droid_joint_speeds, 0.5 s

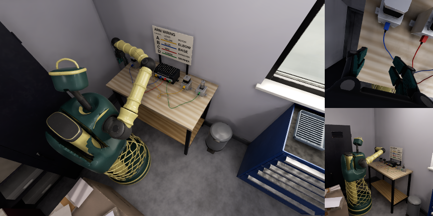R joints 110 -6 82 76 111 85 -101, 676 334 166, 1 0 -100, 2 -100 0, 70. Torso joints 551. Base. Camera -109 -789 1201, 42 37 -83, 56 -82 -8

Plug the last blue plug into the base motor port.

[0.02, 0.01, 0.02, 0.06, 0.01, 0.00, 0.05, 0.38, 0.000, 0.000, 0.000, 0.000]
